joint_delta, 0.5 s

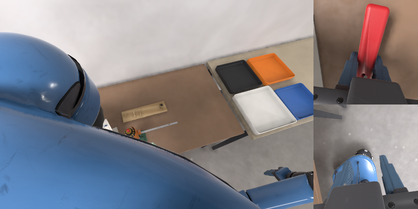R joints 42 -2 114 1 -106 -11, 351 -451 1004, 9 -6 -99, -50 -86 0, 50. L joints 99 33 31 0 -64 42, 0 705 823, 0 0 -100, 63 78 0, 29. Torso joints 840. Base. Camera 84 33 1746, 39 23 -89, 51 -86 0

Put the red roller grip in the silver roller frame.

R501500500500500499500 L438460720500322491471 B500500500
